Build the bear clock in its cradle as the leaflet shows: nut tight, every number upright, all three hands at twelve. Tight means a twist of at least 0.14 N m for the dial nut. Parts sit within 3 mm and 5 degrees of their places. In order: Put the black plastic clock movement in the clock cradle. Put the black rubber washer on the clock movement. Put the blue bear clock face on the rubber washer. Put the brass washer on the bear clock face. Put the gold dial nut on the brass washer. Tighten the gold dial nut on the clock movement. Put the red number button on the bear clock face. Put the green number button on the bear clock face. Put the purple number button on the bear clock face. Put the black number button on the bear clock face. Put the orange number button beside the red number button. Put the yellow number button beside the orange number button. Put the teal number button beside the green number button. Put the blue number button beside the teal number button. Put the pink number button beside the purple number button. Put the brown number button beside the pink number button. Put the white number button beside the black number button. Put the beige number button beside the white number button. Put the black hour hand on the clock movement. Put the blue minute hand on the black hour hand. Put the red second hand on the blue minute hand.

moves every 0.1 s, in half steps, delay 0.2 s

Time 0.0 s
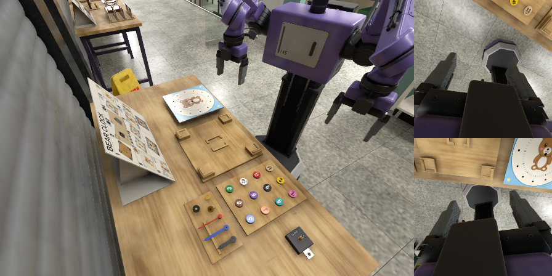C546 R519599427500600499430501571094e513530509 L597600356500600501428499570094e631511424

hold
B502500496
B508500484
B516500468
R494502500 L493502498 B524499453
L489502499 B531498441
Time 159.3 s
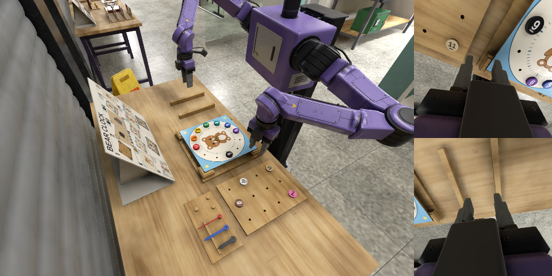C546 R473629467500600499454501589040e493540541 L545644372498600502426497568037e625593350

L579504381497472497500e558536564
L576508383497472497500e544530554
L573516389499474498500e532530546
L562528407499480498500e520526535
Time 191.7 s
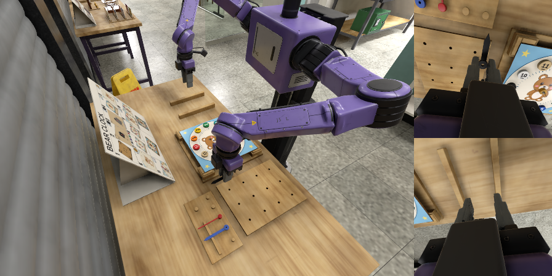C546 R473630467500600499454501589040e493540541 L511642346500600501452499588017e592567342

L489500634e445468513
L489502634e438464517
L492504631e432466522
L494504624e430466526
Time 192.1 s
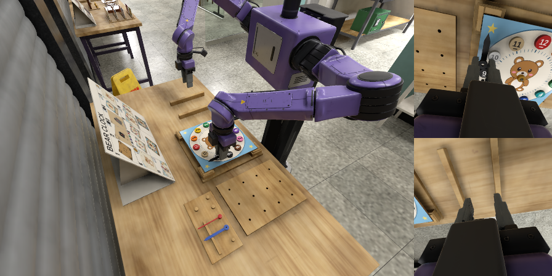C546 R473630467500600499454501589040e493540541 L509642368500600500452500588017e585562344

L495508605e437474525
L496514578e449484520
L498514547e466496513
hold
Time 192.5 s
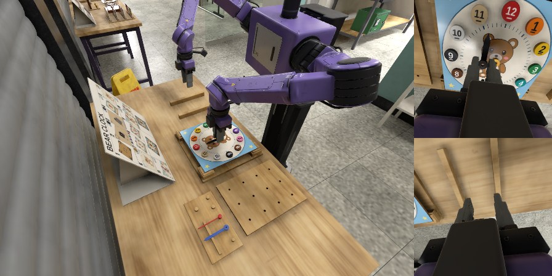C546 R473630467500600499454501589040e493540541 L507642389500600500452500588017e574556348

hold
hold
hold
L497508500
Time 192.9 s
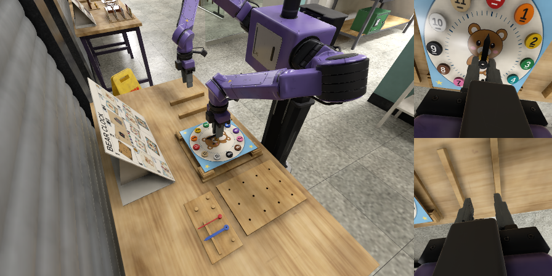C546 R473630467500600499454501589040e493540541 L507644395500600501452499588017e570556349

L496514501
L494516500
L496514501
L497512500
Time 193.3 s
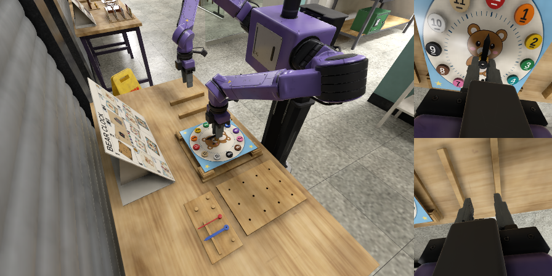C546 R473630467500600499454501589040e493540541 L507645395500600501452499588017e569556350

L500512500
L500512500
L500514500
L500514500500502500500
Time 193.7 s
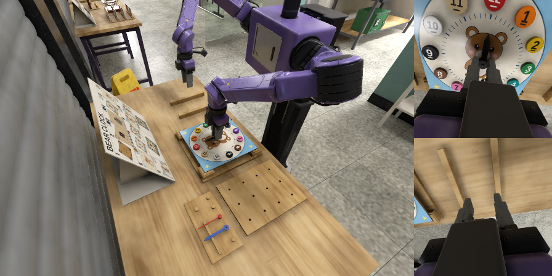C546 R473630467500600499454501589040e493540541 L506647395500600501452499588017e568557350

hold
L497504500
L497502500500500500500
L497500500
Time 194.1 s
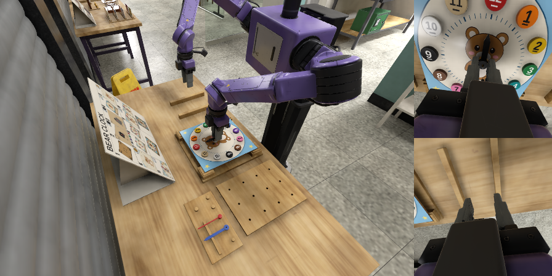C546 R473629467500600499454501589040e493540541 L506648395500600501453499588017e567557350

hold
hold
hold
L498500501501500502514
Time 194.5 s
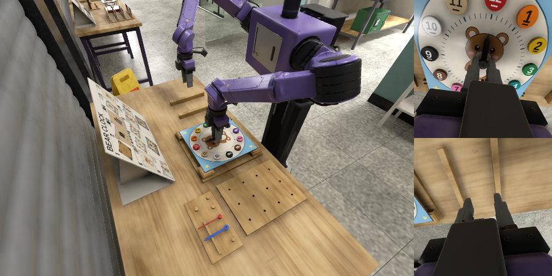C546 R473630467500600499454501589040e493540541 L506648395500600501453500588017e567557350

L498500501501500502511
hold
hold
L500488497
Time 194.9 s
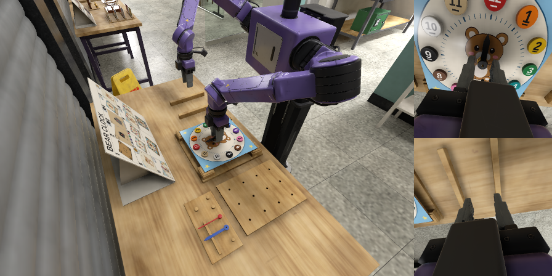C546 R473630467500600499454501589040e493540541 L506648395500600501453499588031e567557350

L500466494
L500456473e532492491
L503462442e550506481
L504478410e560522474
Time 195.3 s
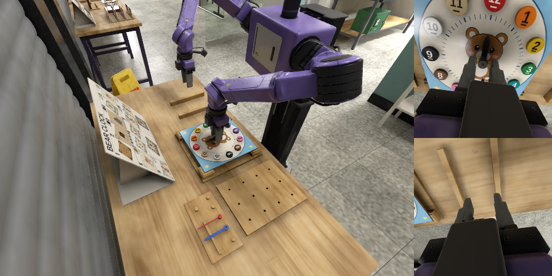C546 R473630467500600499454501589040e493540541 L506647395500600501453499588028e568556350

L504492385e563530475
L503498375e560532477
L503500373e555532481
L504500370e546530486
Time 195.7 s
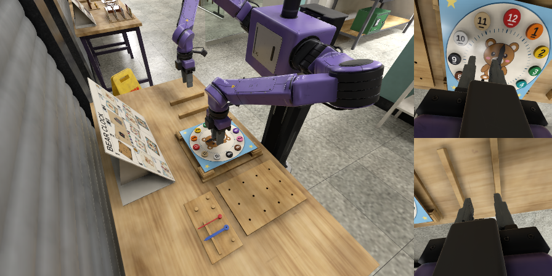C546 R473630467500600499454501589040e493540541 L506641382500600502453498588028e577558346

L507500367e539526490
L508500366e533522492
L511500366e529522494
L512502368e517518496
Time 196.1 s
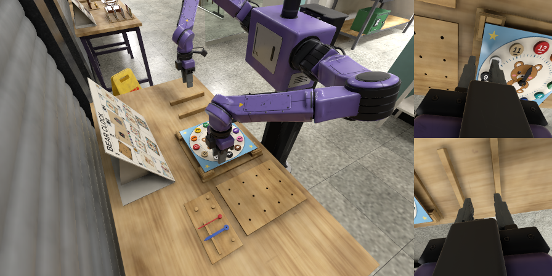C546 R473630467500600499454501589040e493540541 L507641363500600502453498588028e586564343

L511502369497498500500e509512498
L508500369e496510498
L506500370
L504508377
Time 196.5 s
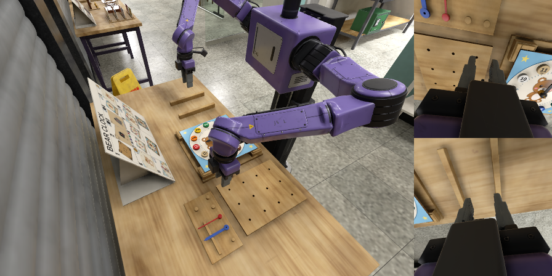C546 R473630467500600499454501589040e493540541 L509642337500600502453498588028e590567343

L504522388
L502538411
L500550439
L500546466
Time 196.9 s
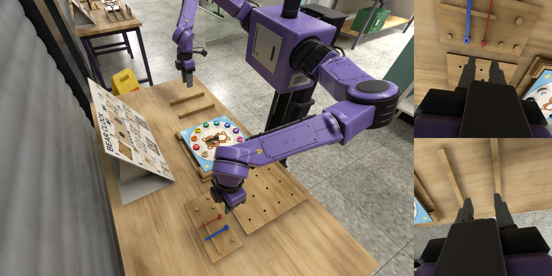C546 R473629467500600499454501589040e493540541 L510643316500600502452498588028e587568343

hold
hold
hold
hold
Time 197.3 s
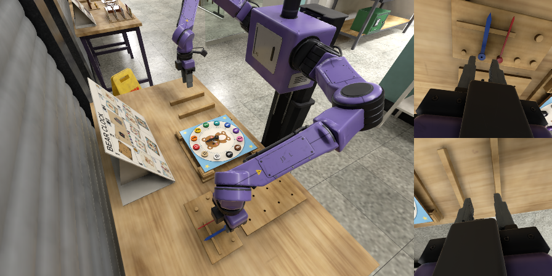C546 R473630467500600499454501589040e493540541 L510650308500600501452499588028e582570343

hold
L500512500
L502524499
L500532497
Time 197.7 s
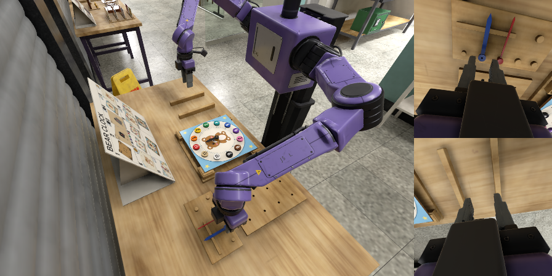C546 R473630467500600499454501589040e493540541 L510650308500600501452499588028e582570343

L500532497
L500520497
hold
L500502500
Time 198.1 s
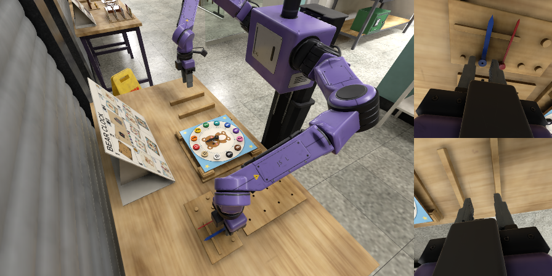C546 R473630467500600499454501589040e493540541 L510655308500600501452499588028e581571343

hold
hold
L500500500500500500482
hold
hold
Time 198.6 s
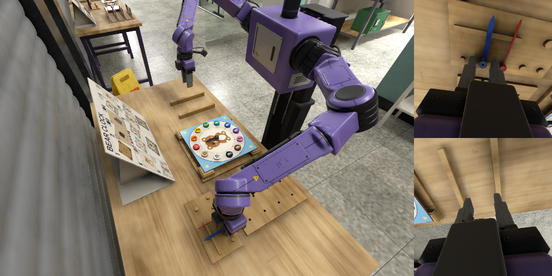C546 R473630467500600499454501589040e493540541 L511656307500600501452499588028e580571343

hold
L498486501
L498464501
L498440510500500500490
L500426524e527482498
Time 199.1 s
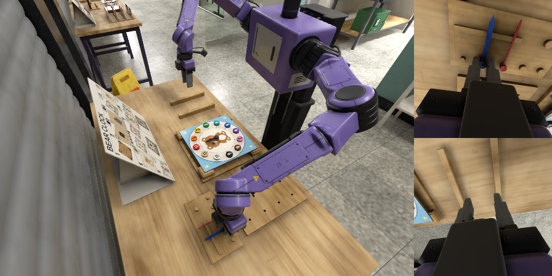C546 R473630467500600499454501589040e493540541 L511656307500600501452499588015e580571343

L499430551e534486497
L497448582e537490497
L496470612e536492498
L498488629e527498498
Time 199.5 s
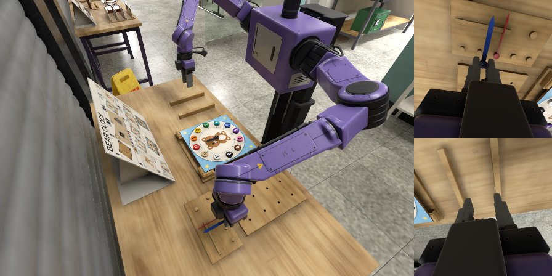C546 R473630467500600499454501589040e493540541 L510645311500600501452499588015e585568343

L498498635
L496502636
L495502634
L493502636
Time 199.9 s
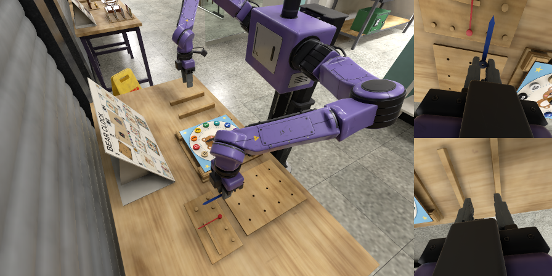C546 R473629467500600499454501589040e493540541 L509641331500600500452500588015e591568342

L493502636
L493502636e464480507
L495502634e458478510
L495502634e447474515
